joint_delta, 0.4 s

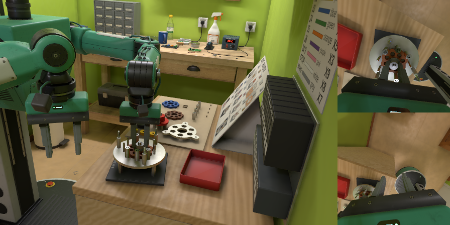R joints 91 78 -73 117 -82 106 -79, 460 -431 182, 0 0 -100, -88 -48 0, 46. L joints 89 -10 -86 69 88 -93 -1, 556 -199 87, 0 0 -100, -98 -18 0, 24. Torso joints 521. Camera 766 -878 503, -17 90 -41, 98 21 6

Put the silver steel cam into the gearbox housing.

L500500500499500499499515
